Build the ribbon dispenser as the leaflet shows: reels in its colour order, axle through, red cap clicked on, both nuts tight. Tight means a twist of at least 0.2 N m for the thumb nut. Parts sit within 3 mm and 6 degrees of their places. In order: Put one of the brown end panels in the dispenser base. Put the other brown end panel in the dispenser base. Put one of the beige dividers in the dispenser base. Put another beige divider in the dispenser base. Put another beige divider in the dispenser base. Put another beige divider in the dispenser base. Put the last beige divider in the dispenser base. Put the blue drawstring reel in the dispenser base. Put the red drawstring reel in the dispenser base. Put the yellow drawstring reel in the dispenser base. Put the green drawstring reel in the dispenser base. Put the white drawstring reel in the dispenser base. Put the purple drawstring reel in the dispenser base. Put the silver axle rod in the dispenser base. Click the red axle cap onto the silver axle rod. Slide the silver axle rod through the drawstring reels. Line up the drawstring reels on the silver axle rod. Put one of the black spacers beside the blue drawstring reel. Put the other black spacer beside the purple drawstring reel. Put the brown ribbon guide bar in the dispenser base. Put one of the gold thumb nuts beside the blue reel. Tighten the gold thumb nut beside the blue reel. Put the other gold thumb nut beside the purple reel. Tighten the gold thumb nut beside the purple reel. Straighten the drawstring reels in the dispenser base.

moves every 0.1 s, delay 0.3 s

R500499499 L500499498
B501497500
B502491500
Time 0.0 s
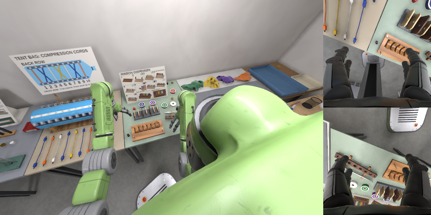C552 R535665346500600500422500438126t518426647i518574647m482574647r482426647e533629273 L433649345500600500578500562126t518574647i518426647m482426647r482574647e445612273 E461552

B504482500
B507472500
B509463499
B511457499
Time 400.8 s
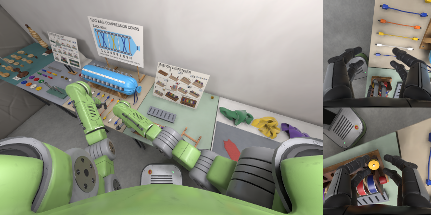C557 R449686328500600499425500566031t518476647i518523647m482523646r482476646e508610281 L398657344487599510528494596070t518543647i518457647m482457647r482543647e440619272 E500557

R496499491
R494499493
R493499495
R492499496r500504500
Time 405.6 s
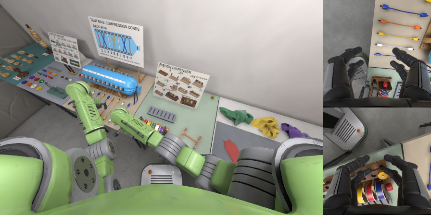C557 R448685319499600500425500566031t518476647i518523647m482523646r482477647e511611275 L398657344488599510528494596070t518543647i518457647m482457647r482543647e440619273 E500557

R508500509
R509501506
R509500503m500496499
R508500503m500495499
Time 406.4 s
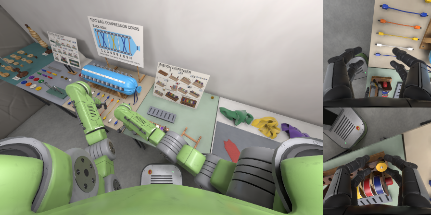C557 R453686325500600500425500566031t518476647i518523647m482525647r482477647e513611277 L398657344487599510528494596070t518543647i518457647m482457647r482543647e440619272 E500557

R495499505
hold
hold
hold
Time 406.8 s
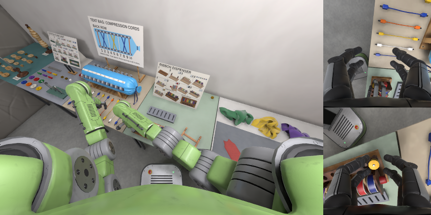C557 R449686329500600499425501566031t518476647i518523647m482523646r482476647e509609281 L398657344487599510528494596070t518543647i518457647m482457647r482543647e440619272 E500557

hold
R500499499
R497499497
R494499495
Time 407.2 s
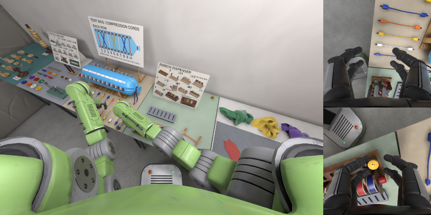C557 R449685329500600500425500566031t518476647i518523647m482524646r482476647e508609281 L398657344487599510528494596070t518543647i518457647m482457647r482543647e440619272 E500557

R495500493
R497500492
R496499490
R494499489r500502500
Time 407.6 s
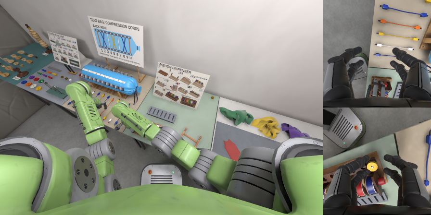C557 R448686328500600500425500566031t518476647i518523647m482524646r482475647e507609280 L398657344487599510528494596070t518543647i518457647m482457647r482543647e440619272 E500557

R492499490
R493500494r500505499
R493500497r500506499
R492500499r500507499
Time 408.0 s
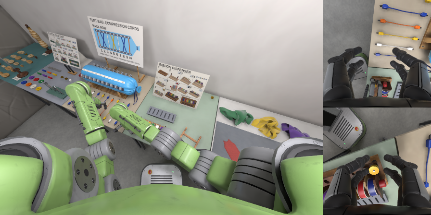C557 R445685325500600500425500566031t518476647i518523647m482524646r482472647e506609279 L397657344487599510528494596070t518543647i518457647m482457647r482543647e439619272 E500557

R493499497r500508499
R495499492r500509499
R502499489r500509498e506508493 Le500499501
R510500487r500505499
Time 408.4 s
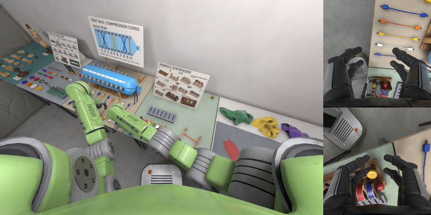C557 R443685324500600500425501566031t518476647i518523647m482524646r482471647e505608280 L398657344487599510528494596070t518543647i518457647m482457647r482543647e440619273 E500557

R516501486r500498500
R516500488r500496501
R513499496
R509499504
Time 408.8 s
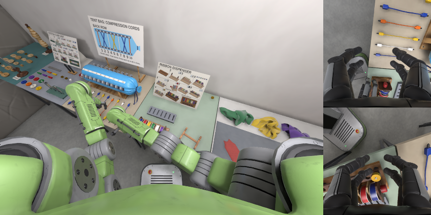C557 R446685319500600500425500566031t518476647i518523647m482524646r482480646e509611275 L398657344488599510528494596070t518543647i518457647m482457647r482543647e440619272 E500557

R504500507
R503500508
R504499509
R505499508m500497500
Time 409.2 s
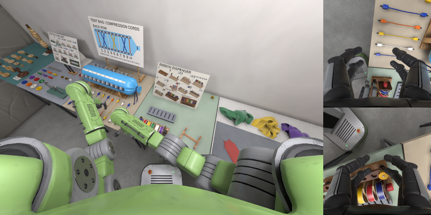C557 R448685319499600500425500566031t518476647i518523647m482526647r482477647e512612275 L398657344488599510528494596070t518543647i518457647m482457647r482543647e440619273 E500557

R507499507
R507500505m500495500
R508500504
R508500503m500493499
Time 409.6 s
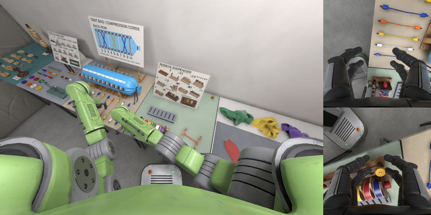C557 R450685322500600500425500566031t518476647i518523647m482527647r482477647e511612276 L398657344487599510528494596070t518543647i518457647m482457647r482543647e440619272 E500557

R507500505
R504499508m500493498
R498499510m500493498r500499500
R490499511m500501500
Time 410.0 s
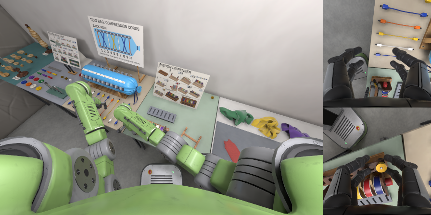C557 R452685325500600500425500566031t518476647i518523647m482526648r482477647e513612277 L398657344487599510528494596070t518543647i518457647m482457647r482543647e440619272 E500557

R488499505
R491498498m500504501
R495498493
R498499491
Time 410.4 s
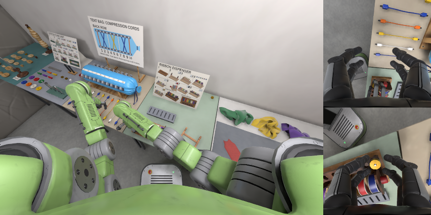C557 R449685329500600499425501566031t518476647i518523647m482522646r482476647e508609281 L398657344487599510528494596070t518543647i518457647m482457647r482543647e440619272 E500557

R497499490
R495499491r500502500
R494499494r500503499
R494499496r500504499
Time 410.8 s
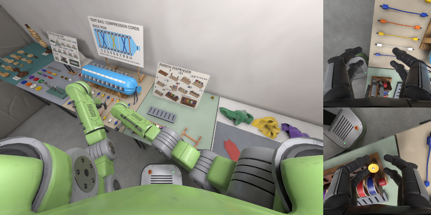C557 R447685326500600500425500566031t518476647i518523647m482524647r482474647e507609279 L398657344487599510528494596070t518543647i518457647m482457647r482543647e439619272 E500557

R492499498r500505499
R491499498
R491499496r500509499
R494499493r500510498
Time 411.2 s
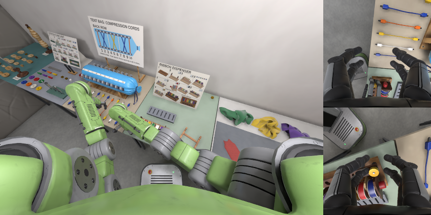C557 R445685324500600500425501566031t518476647i518523647m482524647r482471647e506609280 L398657344487599510528494596070t518543647i518457647m482457647r482543647e440619272 E500557

R502499490r500510498
R511500487
R516500486r500499501
R517499488r500496501
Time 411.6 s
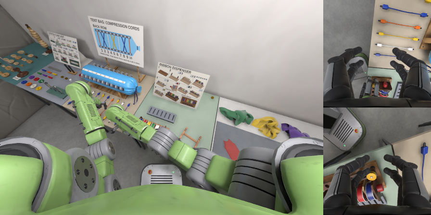C557 R442685322500600500425500566031t518476647i518523647m482524647r482479646e505608278 L398657344488599510528494596070t518543647i518457647m482457647r482543647e440619272 E500557

R513499495r500495501
R509500503
R504500507
R503501508m500498499
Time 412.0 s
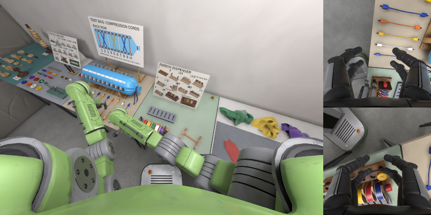C557 R448685318499600500425499566031t518476647i518523647m482524647r482478646e511612274 L398657344487599510529494596070t518543647i518457647m482457647r482543647e440619272 E500557

R503501508m500497499
R505500508
R507500507m500497499
R507500505m500496499
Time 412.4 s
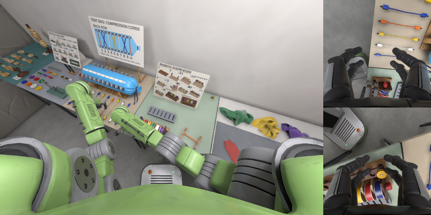C557 R449685320500600500425500566031t518476647i518523647m482526647r482476647e512611275 L398657344488599510528494596070t518543647i518457647m482457647r482543647e440619273 E500557

R507500504m500495499
R508500503m500494499
R507500505
R505500507m500493499
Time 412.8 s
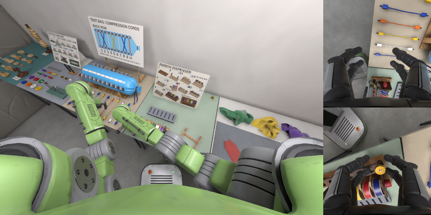C557 R450685323500600500425500566031t518476647i518523647m482527647r482476647e511611277 L398657344487599510528494596070t518543647i518457647m482457647r482543647e440619272 E500557

R497499510m500494498
R491500511m500500499
R490500508m500503501
R492499502r500509498
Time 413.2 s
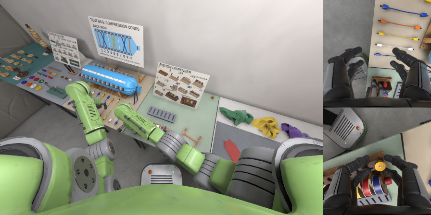C557 R451685327500600499425500566031t518476647i518523647m482521646r482472647e511610279 L398657344487599510528494596070t518543647i518457647m482457647r482543647e440619273 E500557

R495498497r500511498
R498498494m500501500r500511498
R497498492r500511498
R495499492
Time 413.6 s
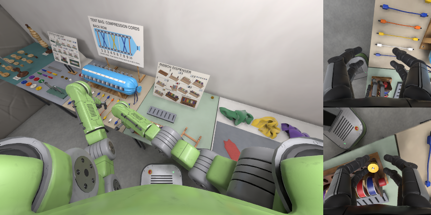C557 R448686327500600499425501566031t518476647i518523647m482524647r482471647e508609280 L398657344487599510528494596070t518543647i518457647m482457647r482543647e440619272 E500557

R493499494r500510498
R491498496r500511497
R488498496
R485498494r500513497
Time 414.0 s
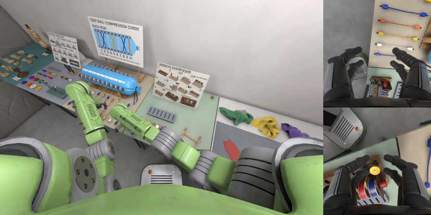C557 R447686325501600500425501566031t518476647i518523647m482524647r482473647e506609280 L397657344487599510529494596070t518543647i518457647m482457647r482543647e439619272 E500557

R484498490r500515496
R484498486r500518496
R489499481r500520495
R495499477r500520495
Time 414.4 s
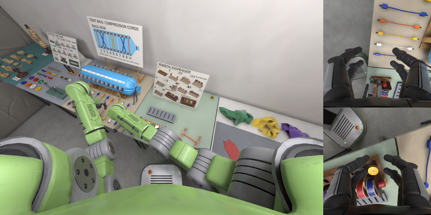C557 R444686325502600500424502565031t518476647i518523647m482524647r482469648e504608279 L397657343487599510529494596070t518543647i518457647m482457647r482543647e438619271 E500557

R499499474r500518495
R499498474r500513495
R502498485r500503499
R507499501r500491503
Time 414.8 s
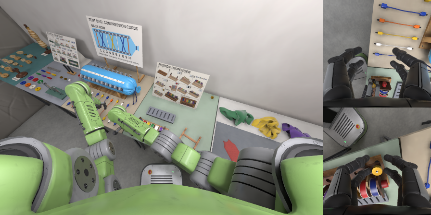C557 R447686321503600501423501564031t518476647i518523647m482524647r482481646e505609275 L397657342487599510529494596070t518543647i518457647m482457647r482543647e438619269 E500557

R507500510r500487504
R504501511
hold
R503500501
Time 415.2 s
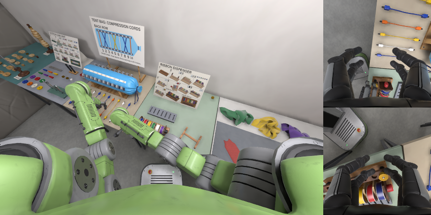C557 R449685320500600500425500566031t518476647i518523647m482525647r482482645e512611276 L398657344488599510528493596070t518543647i518457647m482457647r482543647e441619274 E500557

R503499499m500497500
Rr500499501
Rr500499500
R504500503m500495499
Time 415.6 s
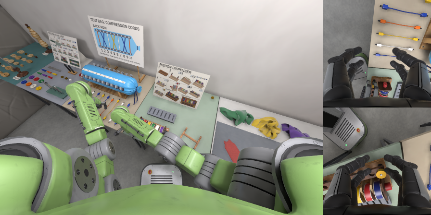C557 R449686320500600500425500566031t518476647i518523647m482526647r482477646e511611275 L398657344488599510528494596070t518543647i518457647m482457647r482543647e440619272 E500557

R505500506
R506500507m500494499
R509500508
R513500509m500494498r500503500
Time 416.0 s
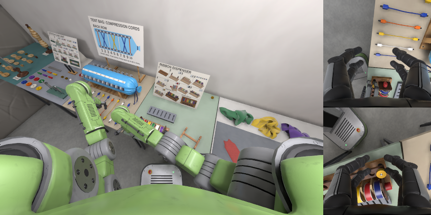C557 R449686321499600499425500566031t518476647i518523647m482527647r482475647e511611276 L398657344487599510528494596070t518543647i518457647m482457647r482543647e440619273 E500557

R516500510m500494498
R517500514r500504500
R517500519m500492498
R512500523m500492498r500504499
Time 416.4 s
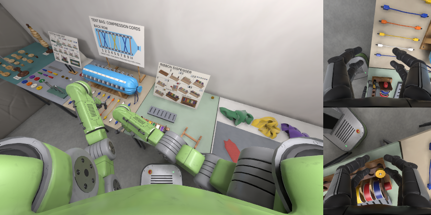C557 R450685323498600498426499567031t518476647i518523647m482527647r482475647e514611278 L399657345488599510528493596070t518543647i518457647m482457647r482543647e442619274 E500557

R506501526m500492498r500506498
R505501522r500510498
R505501516m500502501r500516497
R506501511m500505501r500522496
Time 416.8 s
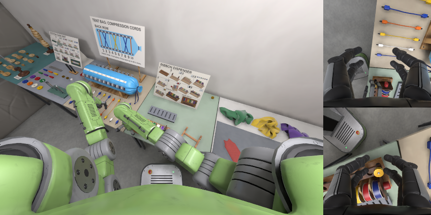C556 R449685327497600497428500569031t518476647i518523647m482520646r482465649e512609283 L399657345488599511528493596070t518543647i518457647m482457647r482543647e442619275 E500557

R506501508r500525494
R505501505r500528494
R503501504r500531493
R500501504r500532492
